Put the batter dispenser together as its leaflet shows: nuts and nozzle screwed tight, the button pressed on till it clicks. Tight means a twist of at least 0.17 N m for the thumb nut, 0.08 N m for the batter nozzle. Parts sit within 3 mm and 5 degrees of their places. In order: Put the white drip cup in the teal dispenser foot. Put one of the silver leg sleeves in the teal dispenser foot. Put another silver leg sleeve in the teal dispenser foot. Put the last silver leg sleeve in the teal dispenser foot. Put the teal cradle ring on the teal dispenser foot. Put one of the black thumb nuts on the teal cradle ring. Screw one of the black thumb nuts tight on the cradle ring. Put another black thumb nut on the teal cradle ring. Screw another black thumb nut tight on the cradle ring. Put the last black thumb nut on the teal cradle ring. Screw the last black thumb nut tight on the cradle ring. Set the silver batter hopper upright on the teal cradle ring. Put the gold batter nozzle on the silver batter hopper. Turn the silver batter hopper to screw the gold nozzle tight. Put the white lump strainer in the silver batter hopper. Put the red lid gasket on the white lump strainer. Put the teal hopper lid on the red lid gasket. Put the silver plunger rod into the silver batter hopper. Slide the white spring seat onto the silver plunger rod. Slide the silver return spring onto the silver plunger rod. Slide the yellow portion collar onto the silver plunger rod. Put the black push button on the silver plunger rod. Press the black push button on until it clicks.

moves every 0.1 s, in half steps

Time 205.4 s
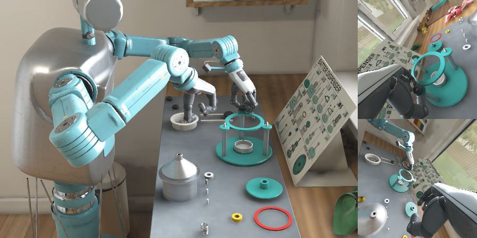C527 R504650543500600500579500561013t517527606i517567608m506543574e435631486 L544686630500600501428499569018t517476606i517430608m506457572e490656706

L498500501498392501500m500500503
L498498501499390498500i500501500e516492458
L497500499500388500500t501495500i501505500
L497498499500388500500
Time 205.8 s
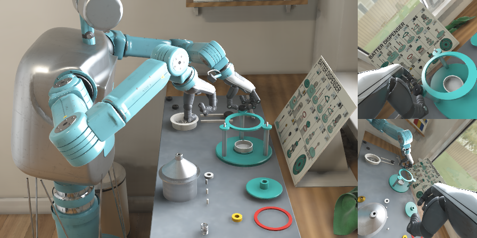C527 R504650543500600500579500561013t517527606i517567608m506543574e435631486 L543686630499600499400499496014t517474606i517433607m506457574e492655699

L498498501502422499500i501505500
L498500501t500503500i500505500
Lt500503500i499500500
Lt500500499i500501499m500500499
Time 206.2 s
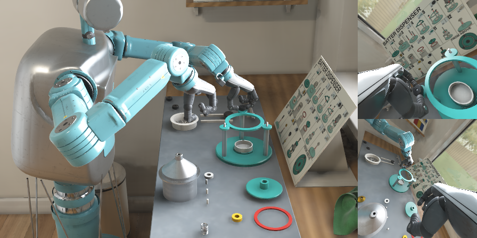C527 R504650543500600500579500561013t517527606i517567608m506543574e435631486 L543686631500600500404500472013t517475606i518436608m506457574e494656691

Lt500496499i500503498m500500497
Lt500494499i501505498
L500500500500502500500m500500497
L500500500500534500500t501495498i501506498m500500497
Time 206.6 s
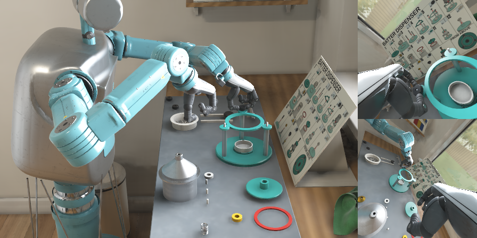C527 R504650543500600500579500561013t517527606i517567608m506543574e435631486 L543686631500600500403500476010t517472606i518437607m507456570e494656691

L502498499498576501500m500500497e488496563
L502500499498602501500m500500497
L504500498500610500500t500496499m500500497
L504500498500610500500m500500497
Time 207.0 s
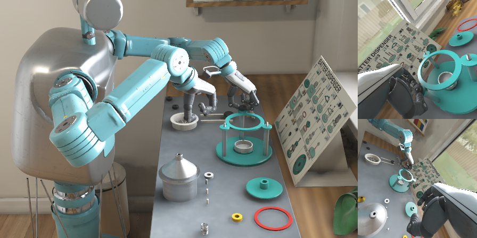C527 R504650543500600500579500561013t517527606i517567608m506543574e435631486 L543686630499600501412499547009t518471606i518436607m507456567e491655704

L504500498498608501500
L503500496498608501500m500500497
L501500497499606498500
L501500497499608498500
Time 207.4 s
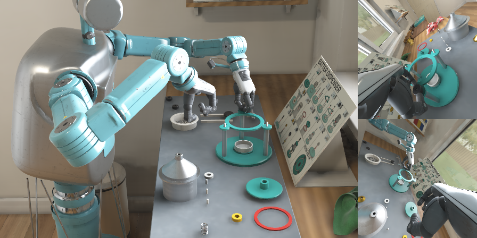C527 R504650543500600500579500561013t517527606i517567608m506543574e435631486 L544686630500600501470499595009t518471606i518436608m507456564e491655704

L500500496500610500500m500499499
L500500496500602500500
L498500496499584498500
L499500498499570498500
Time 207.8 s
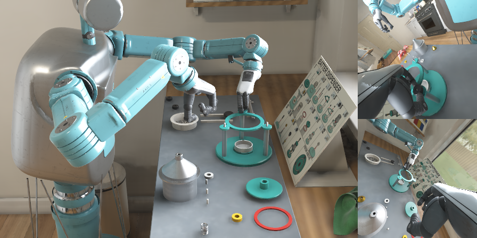C527 R504650543500600500579500561013t517527606i517567608m506543574e435631486 L544686629500600499537501593010t518471606i518436608m507455563e496650687

L499500498502560499500t499497498i501505498
L499500498502534499500t500499500i500501500
L500500500502502499500t500501500i500499500
L501500502504466498500t500502500i500498500
